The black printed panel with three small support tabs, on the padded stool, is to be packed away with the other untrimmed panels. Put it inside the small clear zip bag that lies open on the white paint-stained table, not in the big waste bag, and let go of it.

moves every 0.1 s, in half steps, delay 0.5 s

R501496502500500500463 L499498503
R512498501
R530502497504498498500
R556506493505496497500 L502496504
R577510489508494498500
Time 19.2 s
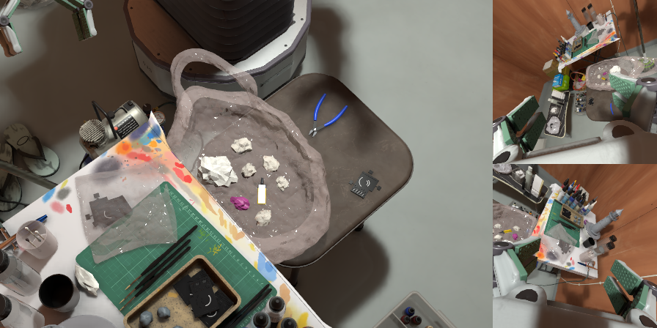C566 R424692388526558423425461446112e420729503 L562673461477551417422541547112e573721572

R596514487512492497500e513500467
R609516482513492496500e516500459
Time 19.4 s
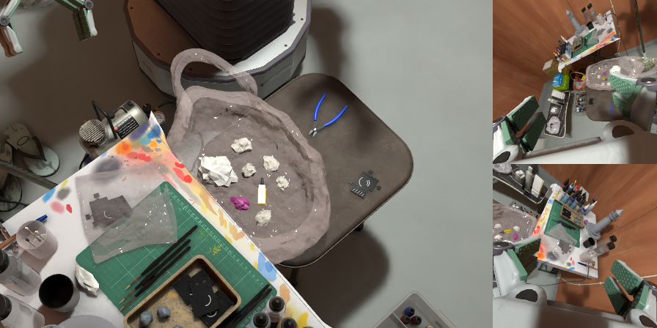C566 R425692388526558423425461446104e420729503 L562673461477552417422541547112e573721572

R616518482513492496500e525500455 L499498503
R616518483512490497500e531498454
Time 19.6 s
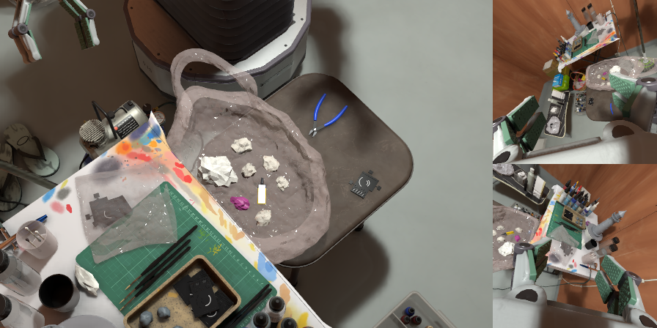C566 R431693386527559424425463444075e422729501 L562673462477552417422541547112e573721572

R618520487513490498500e536498456
R617524490514492497500e540496458
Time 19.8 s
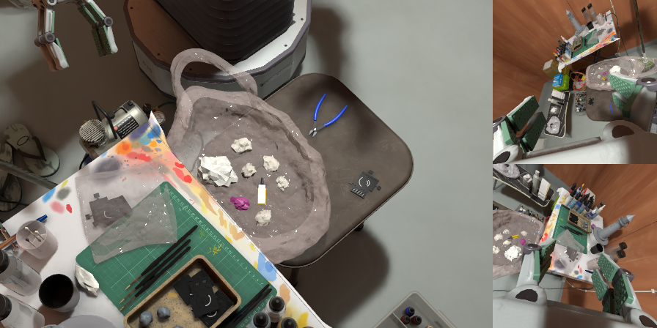C566 R438694385529561427426466442075e423729500 L562673462477552417422541547112e573721572

R616526492514492497500
R615528495513490498500
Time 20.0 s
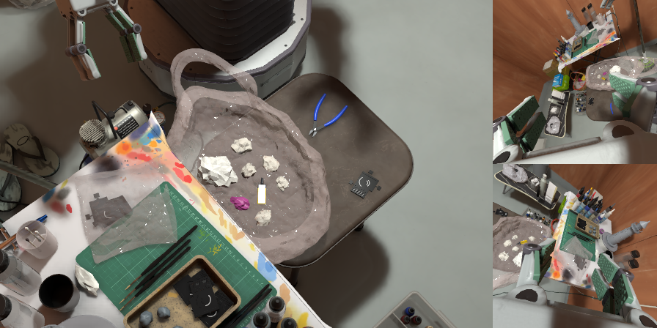C566 R453697382533565432428471437075e426729493 L562673461477552417422541547112e573721572

R614532500513492498500
R615536504513492498500e549492476
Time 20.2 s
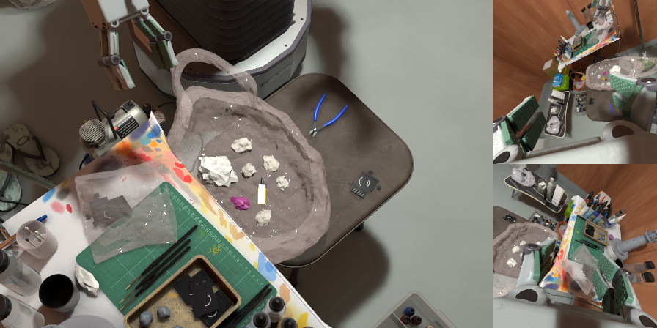C566 R466700380535569436430475434075e429729488 L562673461477552417422541547112e573721572

R614536505512492501500e547490477
R613538507512492501500e550490480
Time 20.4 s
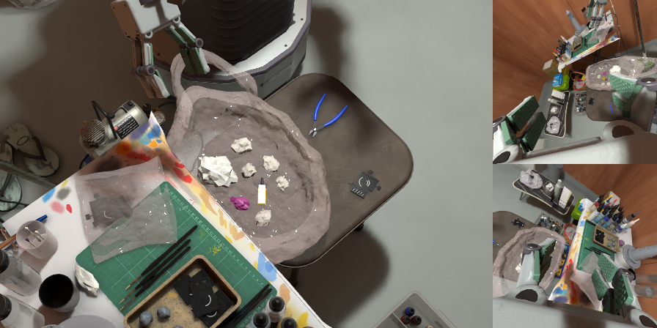C566 R479703379538572441431479430075e434728484 L562673462477552417422541547112e573721572

R612540510513492500500e554488483
R608544512513494500500e555486484
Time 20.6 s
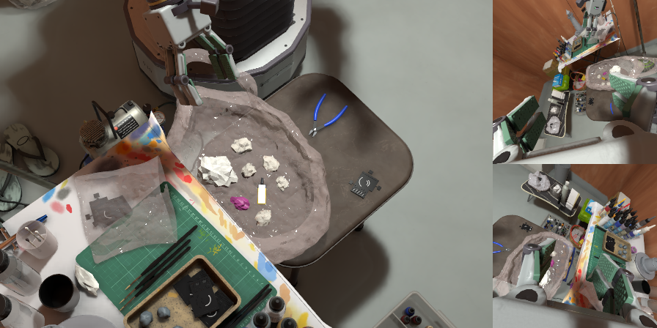C566 R491707378539575446433483427075e440728482 L562673462477552417422541547112e573721572

R609544514512494501500e556484486
R609546514511494504500e557482485
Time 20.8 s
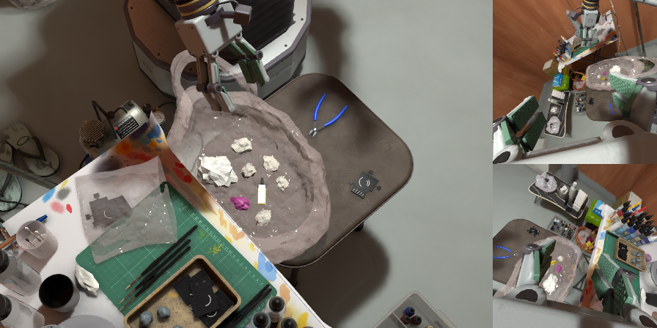C566 R504711378540577451436486425075e445727479 L562673462477552417422541547112e573721572

R609546514511492504500e559478485
R607544515511494504500e558474483
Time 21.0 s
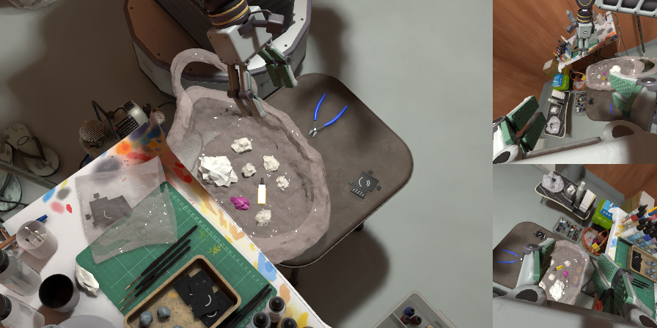C566 R516716379541580456438489422075e450726477 L562673462477552417422541547112e573721572

R597538513510494502500e568472494
R583534511508494503500e572470503
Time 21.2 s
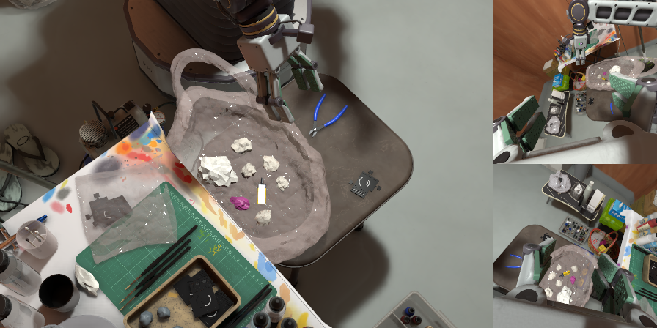C566 R528721380541582461439493421075e456724476 L562673462477552417422541547112e573721572

R565526511507496501500
R545516509504498500500
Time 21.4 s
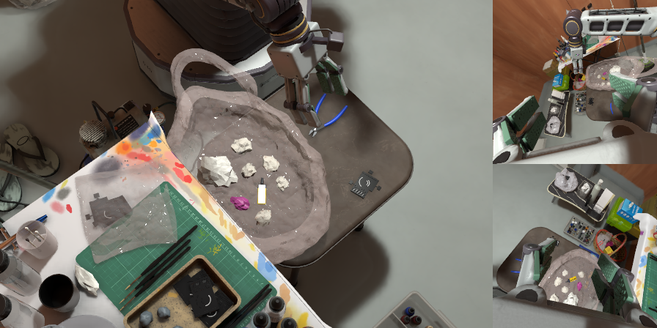C566 R540727381540585466442495419075e463722474 L562673462477552417422541547112e573721572

R523508507
R510500502
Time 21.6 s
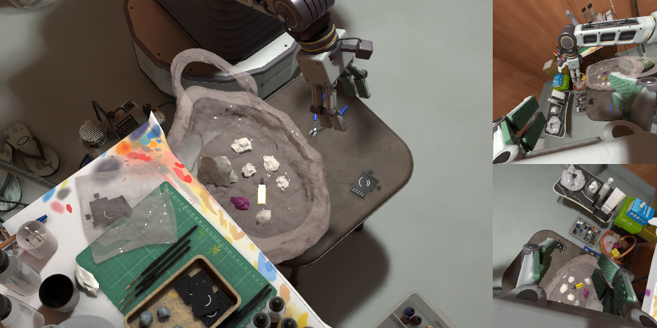C566 R549731382540586469443496418075e466720473 L562673462477552417422541547112e573721572

hold
R498498501
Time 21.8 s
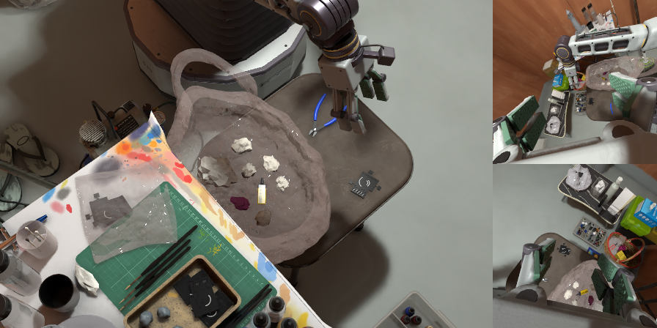C566 R557734383539588473445499417075e474717473 L563673462477552417422541547112e573721572

hold
hold
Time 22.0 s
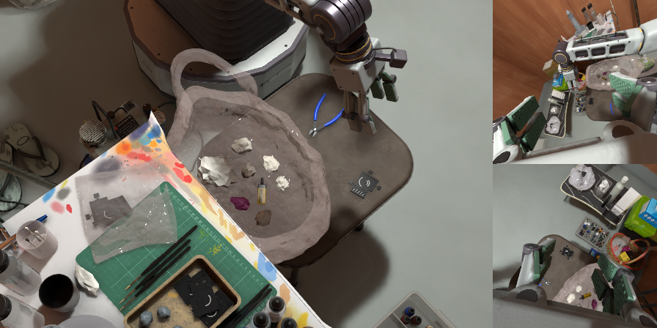C566 R562736384539588474445500417075e478715473 L563673462477551417422541547112e573721572

hold
R497494504
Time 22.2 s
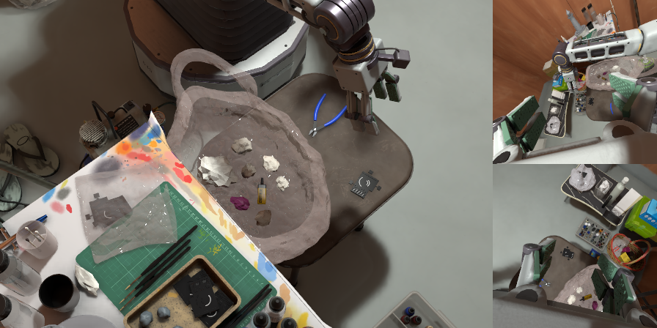C566 R562736383539588474445500417075e478715473 L562673462477551417422541547112e573721572

hold
hold
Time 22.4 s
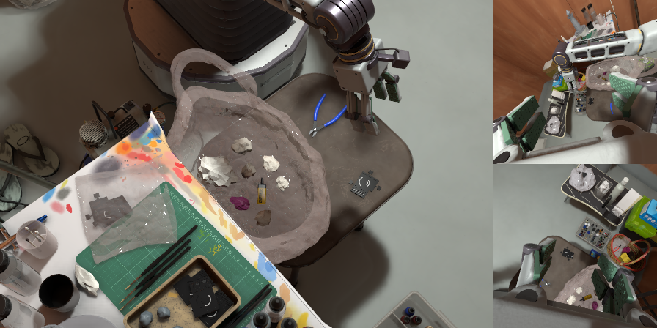C566 R562736384539588474445500417075e478715473 L563673462477551417422541547112e573721572

hold
R498498501 L498498501
R498506501e502506495 L498508501e500510500
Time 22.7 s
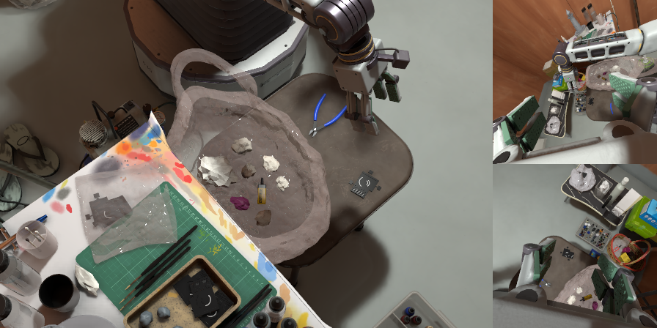C566 R562736384539588474445500417075e478715473 L563673462477551417422541547112e573721572

R498522501e502522495 L498524501e500526500
R498540501e503536496 L498540501e498540501
R498548501e502540499 L498548501e498544505
R498544501500500500500e503540496 L498544501e497542504
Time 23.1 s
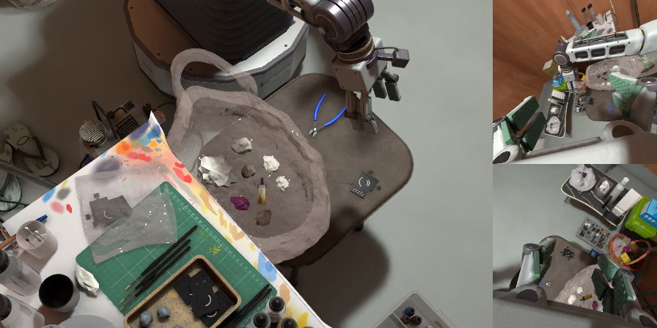C566 R562736384539588474445500417075e478715473 L563673462477551417422541547112e573721572

R498536501e503538496 L499536503e499540498
R500534500e503536496 L499534503e501538497
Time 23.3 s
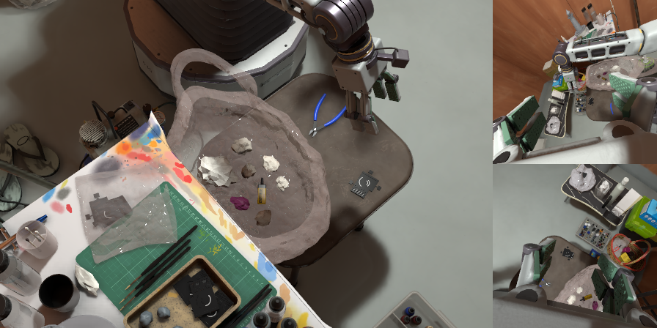C566 R562737384539588474445500417075e478716473 L562674462477551417422541547112e573722573

R501534502e503536496 L498534501e503538496
R499528503e504536494 L498528501e505536491
